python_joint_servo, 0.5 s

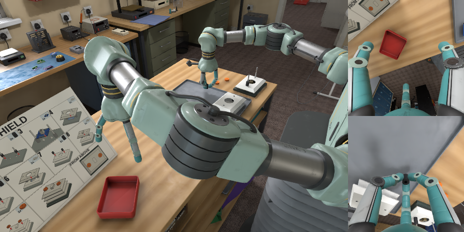R joints 97 32 -100 62 -115 105 -87, 626 -278 54, 0 0 -100, -13 -99 0, 11, tips 0 -14 146, 11 6 147, -11 7 147. L joints 121 37 -115 65 -105 118 -106, 579 329 220, 0 0 -100, 0 -100 0, 142, tips 0 82 147, 71 -41 147, -71 -41 147. Torso joints 305. Base. Camera 207 631 655, 45 -64 -62, -84 -54 -5
right.servo_j([1.690, 0.563, -1.744, 1.084, -2.015, 1.838, -1.512])
right.gripper.move(0.011)
right.move_thumb(0.000, -0.014, 0.146)
right.move_index(0.011, 0.006, 0.147)
right.move_middle(-0.011, 0.007, 0.147)
left.servo_j([2.118, 0.645, -2.010, 1.134, -1.841, 2.058, -1.849])
left.gripper.move(0.142)
left.move_thumb(0.000, 0.082, 0.147)
left.move_index(0.071, -0.041, 0.147)
left.move_middle(-0.071, -0.041, 0.147)
torso.move(0.305)
base.move(0.000, 0.000, 0.000)

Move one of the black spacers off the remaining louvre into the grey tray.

right.servo_j([1.646, 0.563, -1.736, 1.089, -2.020, 1.793, -1.484])
right.gripper.move(0.000)
right.move_thumb(0.000, -0.009, 0.144)
right.move_index(0.001, 0.001, 0.141)
right.move_middle(-0.002, 0.003, 0.143)
